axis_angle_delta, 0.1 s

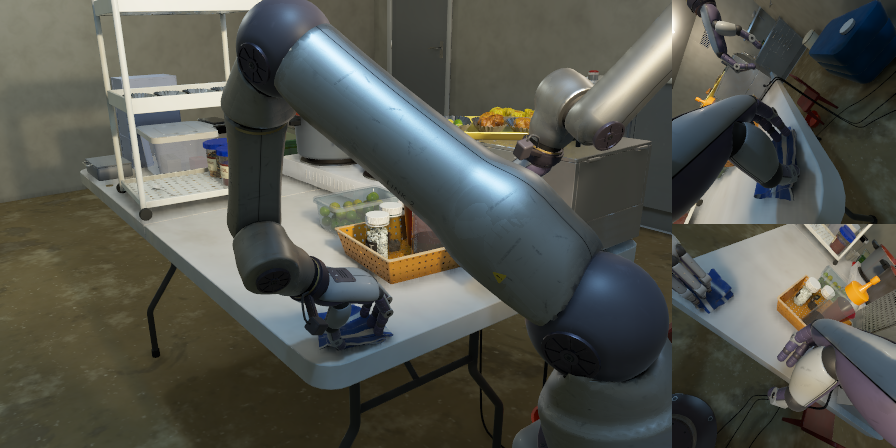R 448 50 135, -20 -8 -98, 90 39 -21, 44, tips 16 21 137, 25 81 138, 6 81 137, -15 82 134. L 418 320 24, 36 -12 -92, -26 94 -23, 48, tips 15 -20 137, 25 -84 138, 5 -84 138, -15 -84 134. Camera -368 519 481, 93 -20 -32, -22 -98 -3

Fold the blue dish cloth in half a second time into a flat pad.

right position: 0.0 0.0 0.0; thumb: 0.0 0.0 0.0; index: 0.0 0.0 0.0; middle: 0.0 0.0 0.0; ring: 0.0 0.0 0.0
left position: 0.0 -0.1 -0.4; rotation: 0.98 0.17 0.00 1.3; gripper: 4.9; thumb: 0.3 0.2 0.1; index: 0.0 -0.1 0.0; middle: 0.0 0.0 0.0; ring: 0.0 -0.1 0.0
